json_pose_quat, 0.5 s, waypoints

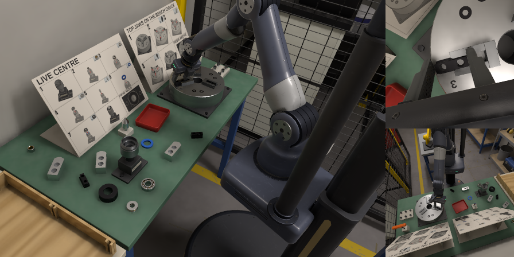R 619 -71 107, 40 -10 -91, -23 -97 0, 46. Base. Camera -177 749 863, 47 -57 -67, -70 -71 11
{"arm": {"position": [0.619, -0.071, 0.107], "rotation": [0.026, 0.971, -0.114, 0.207], "gripper": 0.046}, "base": [0.000, 0.000, 0.000]}

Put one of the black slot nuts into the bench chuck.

{"arm": {"position": [0.613, -0.096, 0.107], "rotation": [0.027, 0.971, -0.114, 0.206], "gripper": 0.040}}
